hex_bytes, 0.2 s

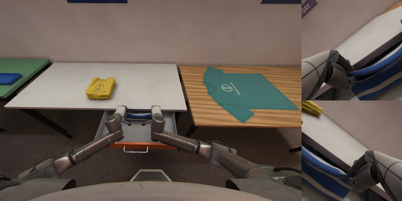R 26 692 438, 0 95 31, 0 -31 95, 0, tips 18 48 132, 25 64 135, 6 65 136, -11 58 131. L -196 693 439, 0 95 30, 0 30 -95, 0, tips 18 -48 132, 25 -63 135, 7 -63 135, -11 -58 131. Base. Head 0 50. Camera 1502, 0 77 64, 100 0 0

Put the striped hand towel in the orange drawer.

80375D82184C7FA800FFF80080080080080080080080080080080080080789D8217C2803806FFF800800800800800800800800800800800800800800800800800
